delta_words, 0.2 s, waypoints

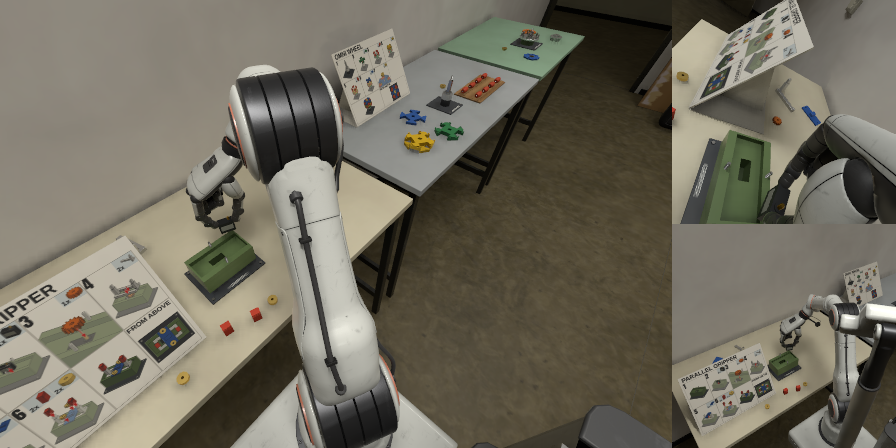R -291 613 568, 0 100 2, -90 1 -43, 18, tips 21 40 176, 21 95 177, 9 64 89, -15 61 79, -31 59 72. Base. Camera 756, 0 74 67, 100 0 0

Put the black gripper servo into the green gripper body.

R left 27 down 10 near 50 tipnear 1 ccw 14 close 16t502523493i504477493m500500500r500500500l501499501 B500499499
